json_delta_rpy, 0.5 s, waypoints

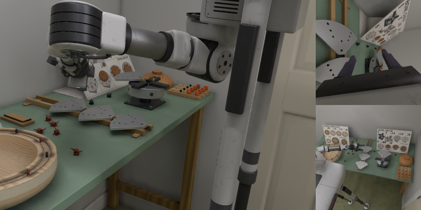R 714 -115 149, 43 -79 -44, 21 -38 90, 75. Base. Camera -28 839 468, 40 -86 -32, -89 -45 8

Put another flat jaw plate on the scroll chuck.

{"arm": {"position": {"x": -46.9, "y": 86.6, "z": -41.7}, "rotation": {"roll": -5.1, "pitch": -2.7, "yaw": -6.7}}, "base": {"forward": 0.0, "left": -0.1, "turn_left": 0.0}}
